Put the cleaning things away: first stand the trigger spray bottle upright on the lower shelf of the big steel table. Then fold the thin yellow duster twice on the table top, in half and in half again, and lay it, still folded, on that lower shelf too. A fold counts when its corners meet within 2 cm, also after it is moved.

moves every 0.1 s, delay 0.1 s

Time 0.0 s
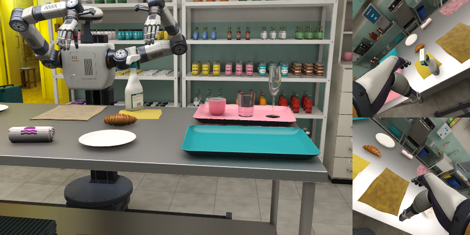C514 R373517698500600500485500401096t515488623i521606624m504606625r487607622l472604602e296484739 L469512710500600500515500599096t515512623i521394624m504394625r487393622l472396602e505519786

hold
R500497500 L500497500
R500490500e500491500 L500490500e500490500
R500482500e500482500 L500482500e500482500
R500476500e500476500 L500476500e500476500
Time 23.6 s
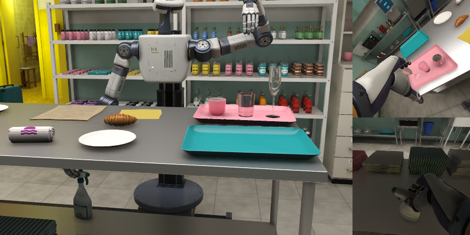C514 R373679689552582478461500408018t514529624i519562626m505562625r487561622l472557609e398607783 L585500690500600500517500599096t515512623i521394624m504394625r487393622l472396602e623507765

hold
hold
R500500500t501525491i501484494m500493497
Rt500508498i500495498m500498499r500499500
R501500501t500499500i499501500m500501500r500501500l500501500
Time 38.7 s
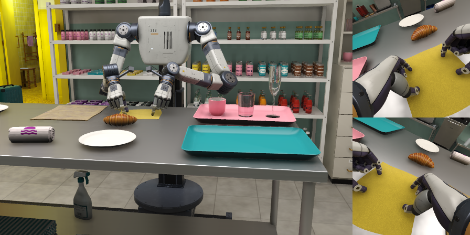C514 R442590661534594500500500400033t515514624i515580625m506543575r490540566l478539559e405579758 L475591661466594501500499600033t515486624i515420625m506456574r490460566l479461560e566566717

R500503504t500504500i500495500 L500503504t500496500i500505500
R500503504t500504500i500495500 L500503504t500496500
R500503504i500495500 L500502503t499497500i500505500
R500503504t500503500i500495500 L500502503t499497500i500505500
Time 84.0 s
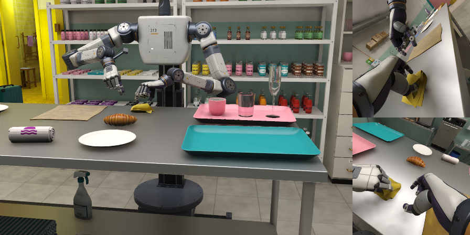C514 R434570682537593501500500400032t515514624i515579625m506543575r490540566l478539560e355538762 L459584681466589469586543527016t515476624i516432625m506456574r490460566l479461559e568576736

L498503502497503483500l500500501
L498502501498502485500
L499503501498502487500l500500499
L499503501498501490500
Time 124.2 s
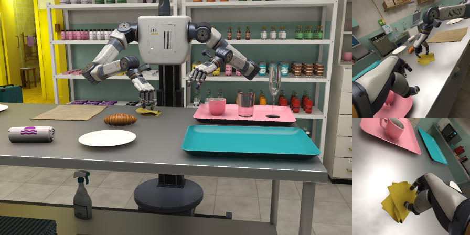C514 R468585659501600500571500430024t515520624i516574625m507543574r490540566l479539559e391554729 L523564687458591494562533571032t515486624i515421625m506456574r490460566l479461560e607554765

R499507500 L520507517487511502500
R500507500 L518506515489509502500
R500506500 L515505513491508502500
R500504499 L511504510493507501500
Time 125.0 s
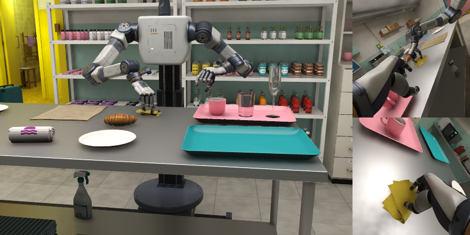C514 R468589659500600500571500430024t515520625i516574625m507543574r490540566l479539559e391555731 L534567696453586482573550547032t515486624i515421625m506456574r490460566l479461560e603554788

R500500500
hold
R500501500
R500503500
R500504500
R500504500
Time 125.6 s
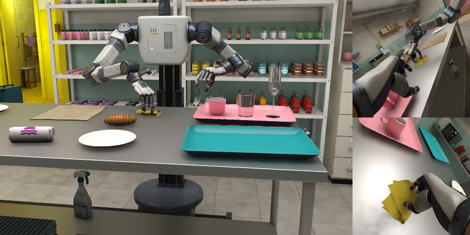C514 R468589659500600500571500430024t515519625i516574625m507543574r490540566l479539559e391555731 L534567696453586482573550547032t515486624i515421625m506456574r490460566l479461560e603554788

hold
R500504500
R500505500t501499500
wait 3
R501505503501499500500
R503505507501497501500
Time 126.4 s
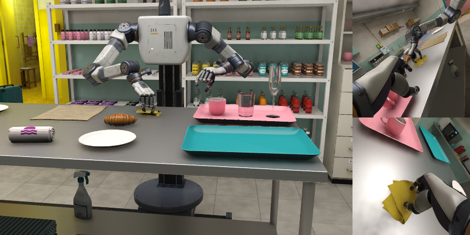C514 R468589659500600500571500430024t514519624i516574625m507543574r490540566l479539559e391556730 L534567696453586482573550547032t515486624i515421625m506456574r490460566l479461560e603554788

R506505512501494501500t502499500
R509505518500492500500
R512505522500491499500
R513505525500490499500t504498501
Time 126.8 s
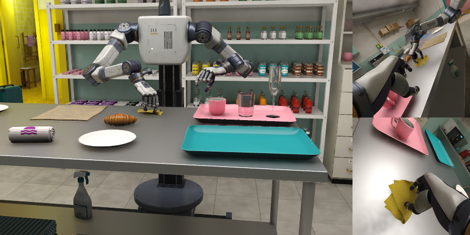C514 R471590664499600500577501436023t513520624i516574625m507543574r490540566l479539559e391556731 L534567696453586482573550547032t515486624i515421625m506456574r490460566l479461560e603554788

R514505525500489500500
R514505526501489500500
R514505526501489499500t505499501
R514505526501489499500
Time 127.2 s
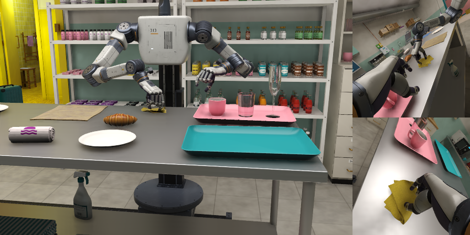C514 R476590674498600500586502448024t513519624i516574625m507543574r490540566l479539559e390557732 L533567696453586482573550547032t515486624i515421625m506456574r490460566l479461560e603554788

R514505527500489499500
R514505527500489499500t505499500
R514505526501489499500t505499500
R514505525501489499500
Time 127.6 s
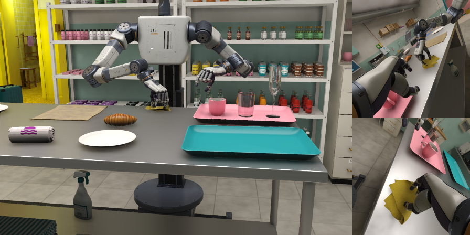C514 R481590685498600500593501462024t515519624i516574625m507543574r490540566l479539559e390558734 L533567696453586482573550547032t515486624i515421625m506456574r490460566l479461560e603554788

R513505523500490499500i499501501
R511505521501491500500t501503500i500498500
R509505518501493500500t500508499i500493499m500500498r500500498l500500498
R506505513501495499500t500508499i501493499m500500497r500500497l501500497
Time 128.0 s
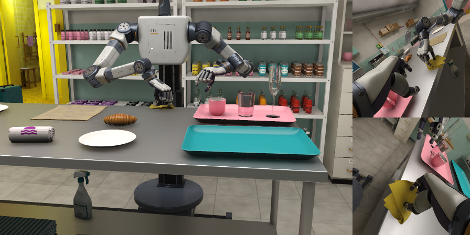C514 R485590694498600500597502475023t515519624i515573625m507543574r490540566l479539559e391558734 L533567696453586482573550547032t515486624i515421625m506456574r490460566l479461560e603554788

R504504509500497499500t501506500i500496500m500500497
Rt502503500i500499500m500500497r500500497l501501498
R501504502m500500497l500501498
Rm500500498r499501499
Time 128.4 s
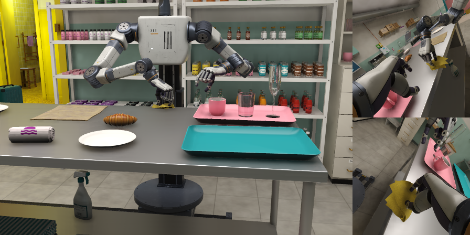C514 R487590696499600500598501479017t513524624i515569625m507543569r491540562l479540556e392559734 L533567696453586482573550547032t515486624i515421625m506456574r490460566l479461560e603554788

Rt502500500i500501500m500500501l500500501
R500503501t502500501r500500501 L500501500499500501500t501505500i500494500
R500496501m500500502r500500502l500499502 L495506504497502502500t501507500i500492500
R499489500m500500502 L488512508495504504500t500506500
R495483499501502499500 L482518513492506507500
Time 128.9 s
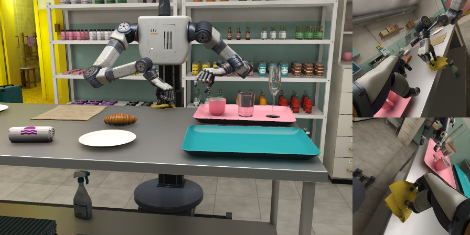C514 R487589697498600500598502479017t515524624i515570625m507543571r490541563l479540557e392559734 L532569697451585480573552544040t515491624i515415625m506456574r490460566l479461560e602555789

R490482498503505498500r500500501l500500501 L477522517489507509500
R482486497504508497500t500495500i500505501m500500502r500500502l500500502 L474526519488508510500
R477491495505510497500 L472528520487509511500
R474494494506511497500m500500502r500500502 L472529520486509511500
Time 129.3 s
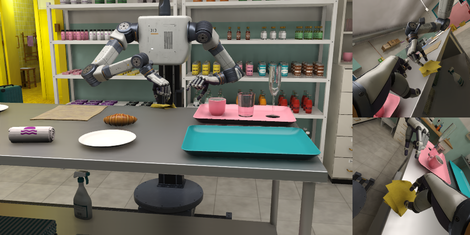C514 R482582696501600504596500471021t515522624i515572625m507543573r490541565l478539559e389557734 L522578703439575473569567527043t515493624i515413625m506456574r490460566l479461560e590563797

R474495494506512497500 L471528519486509511500
R473495495506512497500 L466527516487509510500
R473495495506512497500 L461524511489507509500
R475495495505511497500 L460518505491505507500
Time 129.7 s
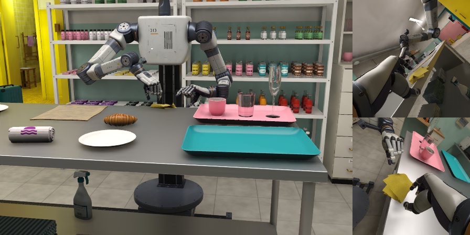C514 R471580693507599512589499455024t515519624i515575626m507543574r490540566l478539559e381555739 L508589710425559469561579505043t515493624i515413625m506456574r490460566l479461560e574570802

R480497496504509497500 L464513500494503505500
R485498497504506498500 L471509497496502503500
R490498498503505499500 L479506497498501502500e494506491
L489503499499501501500e502502493
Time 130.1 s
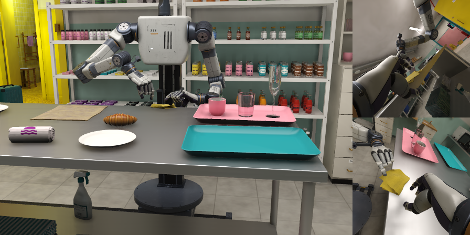C514 R463579692512598517583500445024t515519624i515575626m507543574r490540566l478539559e375554744 L493593709420551467555583495043t515493624i515413625m506456574r490460566l479461560e564576799

hold
R500500500
hold
hold
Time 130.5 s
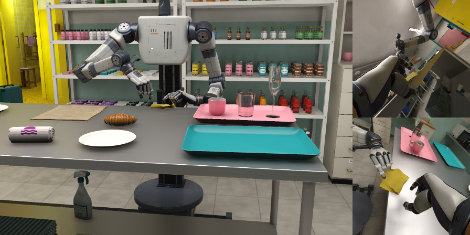C514 R463578691512598518582500443024t515519624i515575626m507543574r490541566l478539559e374553745 L492594709420550467554584495043t515493624i515413625m506456574r490460566l479461560e564577797

L501500499500499500500t500494500i500506500
L502499499501498501500
L502499499502498501500i500505500
L502499499502499501500t500496500i500505500
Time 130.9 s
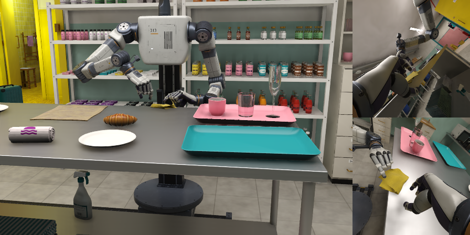C514 R463578691512598518582500443024t515519624i515575626m507543574r490541566l478539559e374553745 L492594709420550466554584496035t515488624i515418625m506456574r490460566l479461560e564577798

L502499499502499501500i500505500
L503499499502499501500t500497500i500505500
L502499499502499500500t500497500i500505500
L502499499502499500500t500496500i500505500
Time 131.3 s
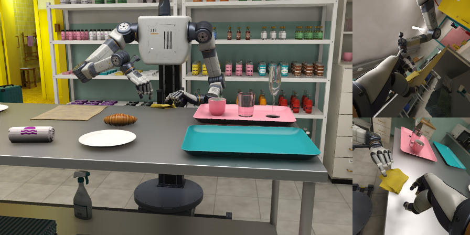C514 R463578691512598518582500443024t515519624i515575626m507543574r490541566l478539559e374553745 L493593709420550467553585499029t515484624i515424625m506456574r490460566l479461560e564576798

L502499499502498501500t500496500i500505500
L502499499502498501500t500496500i500505500
L502499500502499501500t500496500i500505500
L502499500502499501500t500496500i500505500
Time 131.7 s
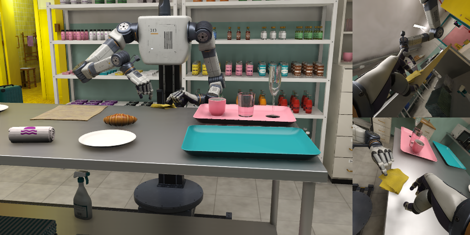C514 R463578691512598518582500443024t515519624i515575626m507543574r490541566l478539559e374553745 L494593708420550466552585503022t515480624i515430625m506457574r490460566l479461560e564576799

L502499500502499501500t500496500i500505500
L502499500502499501500t500495500i500505500
L502499500502499500500t500495500i500505500
L502499499502499500500t500495500i500505500
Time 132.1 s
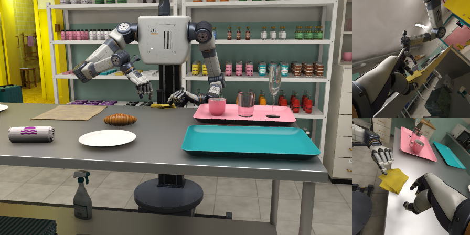C514 R463578691512598518582500443024t515519624i515575626m507543574r490541566l478539559e374553745 L495592708420550467551586506014t515475624i516436626m506457574r490460566l479461560e564576800

L502499499502499501500t500495500i500505500
L502499500502498501500t500495500i500505500
L501500500t500495500i501505500
L501501500502499501500t500495500i501506500
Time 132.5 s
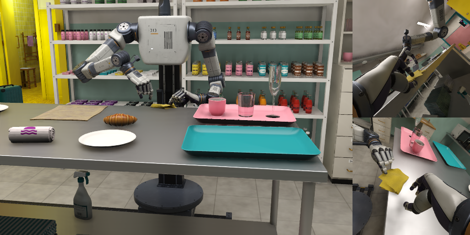C514 R463578691512598518582500443024t515519624i515575626m507543574r490541566l478539559e374553745 L496592708420550466550586510005t515469625i516442626m506457574r490460566l479461560e564575801

L502502500502499501500t500495500i501506500
L502503500502499501500t500495500i501506500
L501503500502499500500t500495500i501506499e504499501
L501503500502499500500t500494500i501507498e507498500
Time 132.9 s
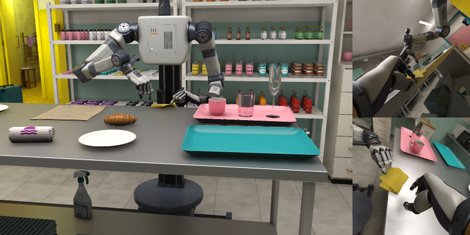C514 R463578691512598518582500443024t515519624i515575626m507543574r490541566l478539559e374553745 L496593708420550467548587513000t515464625i517447626m506457574r490460566l479461560e563575801

Lt500493499e506498500
L501501500t500492499i500502499
Lt501483494i502515494m500500499r500500499l500500499
Lt503470486i505528486m500500497r500500497l501500497
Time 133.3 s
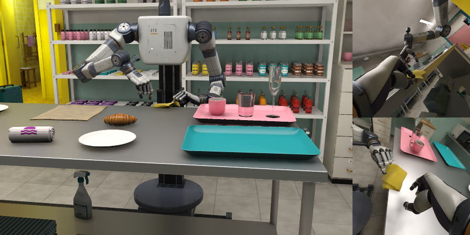C514 R463578691512598518582500443024t515519624i515575626m507543574r490541566l478539559e374553745 L497593708420550467548586514000t515463626i517448626m506457574r490460566l479461560e565575801

Lt505459478i508538477
Lm500500497r500500497l501499497
Lm500500497r500500497l501499497
Lm500500497
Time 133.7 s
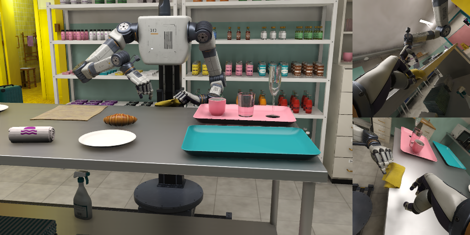C514 R463578691512598518582500443024t515519624i515575626m507543574r490541566l478539559e374553745 L497593708420550467548586514000t515462625i517449625m506456571r490460563l479461556e565574801

Lm500500497r500500497l500500498
Lm500500497l500500498
Lm500500497r500499497l500500498
Lm500500497r500499497l500499498
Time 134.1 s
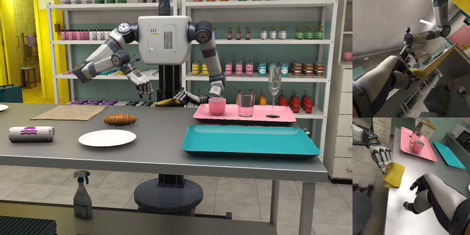C514 R463578691512598518582500443024t515519624i515575626m507543574r490541566l478539559e374553745 L497593708420550467548586514000t515461625i517449625m506456567r490460560l479460554e565574801

Lm500500497
R498499499 L499496498m500499498r500499498l500499499
R496497498499500499500 L498490497l500499499
R493495497 L497485495m500499499r500499499
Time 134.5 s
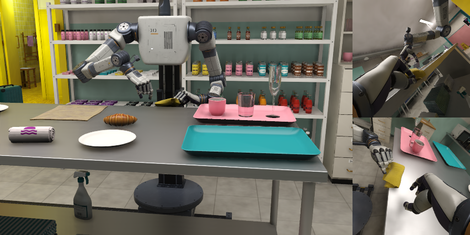C514 R462578691512598517582500443024t515519624i515575626m507543574r490541566l478539559e374553745 L497592708420550467548586514000t515461625i517449625m506456563r490459557l478459552e565575801

R491494497499500499500 L497482493r499498499
R489493496499500498500 L495480490501499499500
R488492495498500498500 L493479488502499498500
R488492495498500498500 L492480486502499498500
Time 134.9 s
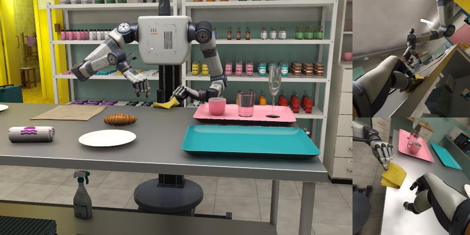C514 R459575689515598516582497443024t515519624i515575626m507543574r490541566l478539559e372552746 L495585704421551467549586515000t513461625i517450625m506455563r490457556l478458551e567575799

R488492495 L491482484503499497500
R489493495499500499500 L491483483503499496500t509463480
R489493495499500499500 L491484483503499496500t513467483e513502474
R490494496499500498500 L492486485503499496500t511480489i503511491e512502476
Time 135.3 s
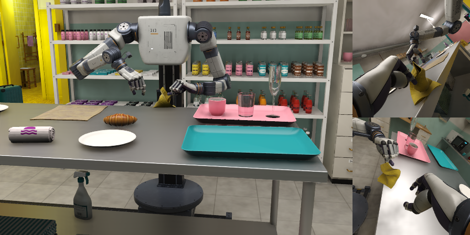C514 R454572687517598514582494444024t515519624i515575626m507543574r490541566l478539559e369550747 L492578698424557468553582519000t508443617i521473614m506454562r489457556l478458551e571576791

R492495497499500498500 L493489488503499497500i502508494e508502479
R494496498499500499500 L494491491502499498500e505502484
R495497499 L496493493501499499500t510482491
R497498499 L498496496t506505505i497486508m500503502r500501502l501500501
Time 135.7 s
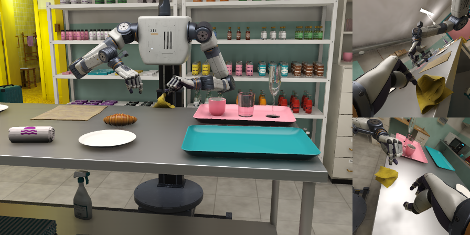C514 R451570686519597512582491444024t515519624i515575626m507543574r490541566l478539559e367549749 L489573693427561469556580523000t510442617i521472615m506453562r489457556l478458551e575577782

Lt506509506i497483509m501503504r500501503l501501503
Lt506513506i496479510m500503506r500502505l501502505
Lt506510503i498482507m500502507r500502506l500502505
Lt506509502m500502508r500501505l500501504
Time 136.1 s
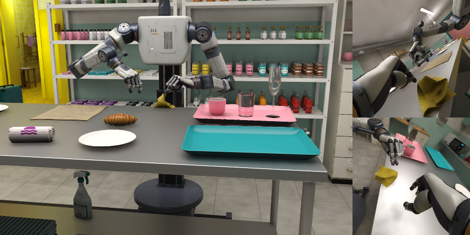C514 R450570686519597512582492444024t515519624i515575626m507543574r490541566l478539559e367548749 L489573692427561469556579523000t508451622i519461621m506455566r490459560l479460555e576577781

Lr500501504l500500503
Lm500500503
Lt506504502i500490504
Lm500500501
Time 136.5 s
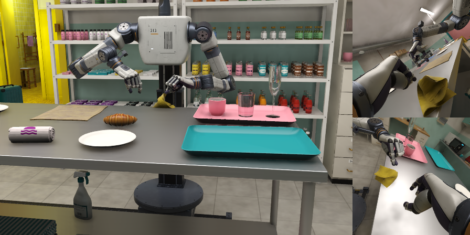C514 R450570686519597512582492444024t515519624i515575626m507543574r490541566l478539559e367548749 L489573692427561469556579523000t508453622i519459622m506456573r490460565l478460559e575577781

Lt505504501
Li500491503
Li500492503
Lt504501501i501495502m500500499r500499499
R501501502498501498500 L504499500t504506502i501492503
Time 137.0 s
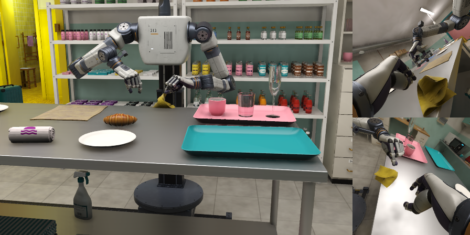C514 R450570686519597512582492444024t515519624i515575626m507543574r490541566l478539559e367548749 L489573692427561469556579523000t509453621i519456623m506457574r490460565l478460559e575577781

R501501506495502496500 L509497501500500499500t503518503i500480505m500500501r500500501
R502501510491503494500 L514496502t502528502i499471504l501501501
R503502512489503493500 L517495502t502525501i499475501
R504502513488504491500 L518496504t501514500i498486499
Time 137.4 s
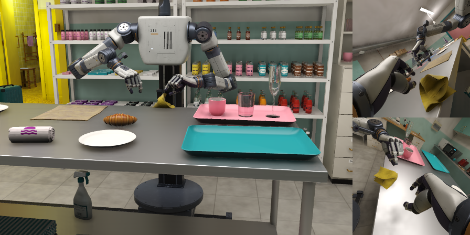C514 R451570688525597503580481442024t515519624i515575626m507543574r490541566l478539559e365549754 L493572693427561469557579523013t511473624i519434628m506457574r490460566l479461559e578576782

R504503514487505490500 L519497506500500501500t502505500
R504503515486505490500 L517499510i498498499
R504503516486504490500 L514500514i498500499
R504503515486504490500 L511501517500500501500t501499500
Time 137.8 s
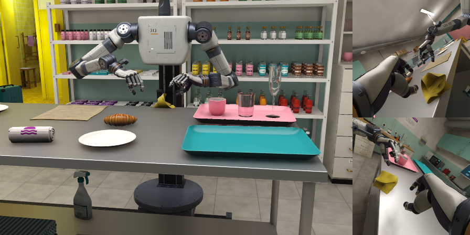C514 R453571693539591484572460443024t515519624i515575626m507543574r490541566l478539559e361552770 L500570696427561469556579523026t513482623i517425626m506457574r490460566l479461560e581573787

R504504515486505490500 L510503520t501499501
R505504514486505490500 L508503521500500502500
R505503514487504491500 L507503521
R504503512488504492500 L507504520499501501500t501499500i499501499
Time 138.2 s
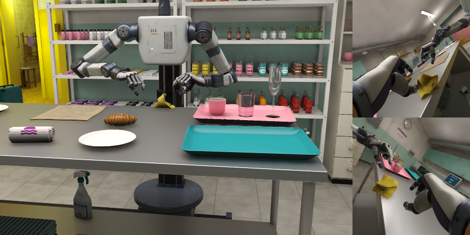C514 R455572699550579464560439449024t515519624i515575626m507543574r490541566l478539559e360552785 L504571705426559469554581523025t514481624i516425626m506457574r490460566l479461560e580570797

R504503510490503493500 L506504517
R503503508492503494500 L504503513500500501500
R502502506494502495500 L503502509
R501501504497501497500 L502501505
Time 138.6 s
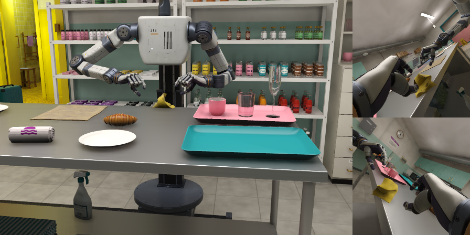C514 R457573702555569452552427455024t515519624i515575626m507543574r490541566l478539559e357548790 L506573711425558469554581523024t514480624i515426625m506457574r490460566l479461560e578566806

hold
R500500500500500500500
hold
hold
L497500499497503500500
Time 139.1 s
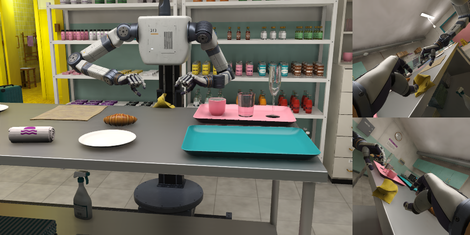C514 R457573703556567451550426456024t515519624i515575626m507543574r490541566l478539559e355544788 L506573712425558469553581523024t514480624i515426625m506457574r490460566l479461560e578565807

L494500498494505500500
L491501497491507499500
L489502496488509499500
L487502496487511499500
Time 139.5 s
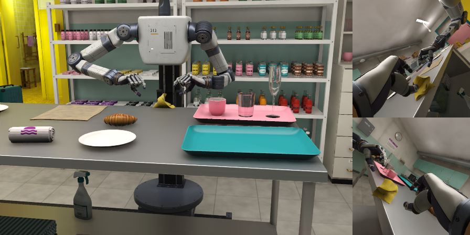C514 R457573703556567451550426456024t515519624i515575626m507543574r490541566l478539559e355544788 L503573711423556469556582510024t514480624i515426625m506457574r490460566l479461560e578568804

L486501495486511498500
L486501495486511498500
L485502495486511499500
L483504495488510499500
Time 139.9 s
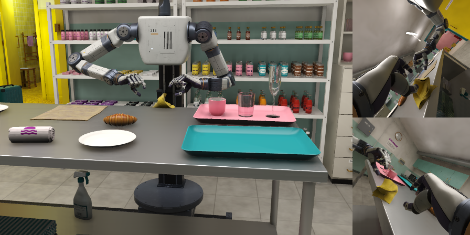C514 R457573703556567451550426456024t515519624i515575626m507543574r490541566l478539559e355544788 L497573709420552471558580485024t514480624i515426625m506457574r490460566l479461560e577573793

L480507494490509499500
L479509494494505499500
L481510494497502500500
L485509496
